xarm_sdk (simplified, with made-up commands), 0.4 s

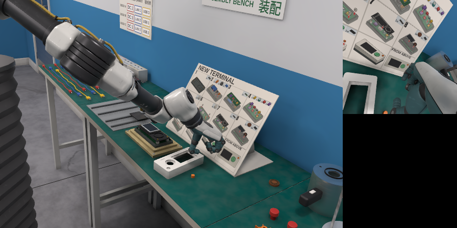R 238 -733 70, 0 0 -100, 50 -86 0, 27, tips 16 17 106, 16 76 108, 6 44 74, -10 40 66, -22 40 59. Base. Camera -699 -856 625, 88 23 -41, 28 -96 5
arm.set_servo_cartesian([237.8, -732.7, 69.6, 179.9, -0.1, 30.2])
arm.set_gripper_position(243)
arm.move_thumb(16.1, 17.4, 106.4)
arm.move_index(16.1, 76.1, 107.6)
arm.move_middle(6.0, 43.7, 74.0)
arm.move_ring(-9.8, 40.4, 65.9)
arm.move_little(-21.5, 39.5, 59.3)
base.move(0.0, 0.0, 0.0)

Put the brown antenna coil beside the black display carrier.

arm.set_servo_cartesian([237.9, -733.4, 68.9, 180.0, -0.1, 30.2])
arm.set_gripper_position(245)
arm.move_thumb(15.3, 16.9, 106.9)
arm.move_index(16.1, 75.9, 107.6)
arm.move_middle(6.5, 43.0, 73.9)
arm.move_ring(-9.9, 40.5, 65.8)
arm.move_little(-20.9, 39.5, 58.8)
base.move(7.1, -83.1, 0.2)
